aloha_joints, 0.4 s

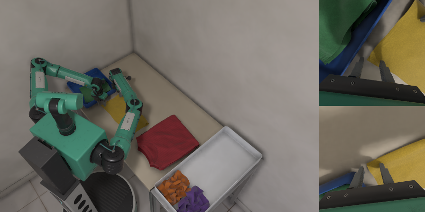R joints 77 -18 -88 41 -103 86 92, 640 199 28, -1 -1 -100, -54 -84 2, 41. L joints 94 53 -115 117 -98 68 -107, 493 249 27, 0 -2 -100, 13 -99 2, 42. Torso joints 621. Base. Camera -297 -754 1543, 52 33 -79, 53 -85 0
[1.642, 0.918, -2.010, 2.042, -1.705, 1.194, -1.875, 0.38, 1.344, -0.316, -1.534, 0.716, -1.793, 1.495, 1.610, 0.38, 0.621, 0.000, 0.000, 0.000]

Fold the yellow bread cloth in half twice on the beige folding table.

[1.624, 0.923, -2.013, 2.042, -1.727, 1.171, -1.874, 0.38, 1.335, -0.334, -1.542, 0.671, -1.796, 1.487, 1.584, 0.38, 0.621, 0.000, 0.000, 0.000]
